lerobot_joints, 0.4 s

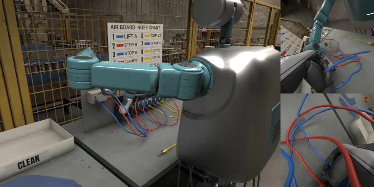R joints 81 -5 -94 47 82 -62 -44, 554 29 49, 22 -40 -89, -1 91 -41, 0, tips 18 37 106, 19 52 108, 6 43 71. L joints 101 46 -93 84 124 -69 -58, 505 182 235, 2 0 -100, 1 100 0, 2, tips 18 -34 106, 19 -57 107, 6 -45 62. Torso joints 360. Base. Camera -261 729 541, 68 -67 -30, -70 -71 0
{"right_j1.pos": 81.1, "right_j2.pos": -4.7, "right_j3.pos": -93.6, "right_j4.pos": 47.0, "right_j5.pos": 81.6, "right_j6.pos": -62.0, "right_j7.pos": -44.0, "right_grip.pos": 0, "right_thumb_x.pos": 18.0, "right_thumb_y.pos": 37.0, "right_thumb_z.pos": 106.3, "right_index_x.pos": 19.0, "right_index_y.pos": 52.4, "right_index_z.pos": 107.6, "right_middle_x.pos": 6.4, "right_middle_y.pos": 43.2, "right_middle_z.pos": 70.5, "left_j1.pos": 100.7, "left_j2.pos": 45.8, "left_j3.pos": -93.0, "left_j4.pos": 84.2, "left_j5.pos": 123.6, "left_j6.pos": -68.8, "left_j7.pos": -57.9, "left_grip.pos": 2, "left_thumb_x.pos": 18.1, "left_thumb_y.pos": -34.4, "left_thumb_z.pos": 106.4, "left_index_x.pos": 18.7, "left_index_y.pos": -57.4, "left_index_z.pos": 107.0, "left_middle_x.pos": 6.2, "left_middle_y.pos": -45.1, "left_middle_z.pos": 62.3, "t1.pos": 360.0, "forward.pos": 0.0, "left.pos": 0.0, "turn_left.pos": 0.0}

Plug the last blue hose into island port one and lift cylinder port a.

{"right_j1.pos": 80.6, "right_j2.pos": -8.9, "right_j3.pos": -91.7, "right_j4.pos": 36.0, "right_j5.pos": 83.3, "right_j6.pos": -62.0, "right_j7.pos": -51.5, "right_grip.pos": 0, "right_thumb_x.pos": 20.8, "right_thumb_y.pos": 57.4, "right_thumb_z.pos": 93.1, "right_index_x.pos": 23.7, "right_index_y.pos": 34.1, "right_index_z.pos": 94.5, "right_middle_x.pos": 6.6, "right_middle_y.pos": 43.2, "right_middle_z.pos": 65.6, "left_j1.pos": 100.6, "left_j2.pos": 45.5, "left_j3.pos": -93.0, "left_j4.pos": 83.5, "left_j5.pos": 123.8, "left_j6.pos": -68.9, "left_j7.pos": -58.2, "left_grip.pos": 1, "left_thumb_x.pos": 20.0, "left_thumb_y.pos": -51.8, "left_thumb_z.pos": 97.7, "left_index_x.pos": 22.5, "left_index_y.pos": -39.7, "left_index_z.pos": 94.1, "left_middle_x.pos": 6.2, "left_middle_y.pos": -45.1, "left_middle_z.pos": 62.2, "t1.pos": 360.0, "forward.pos": -0.1, "left.pos": -0.1, "turn_left.pos": 0.0}
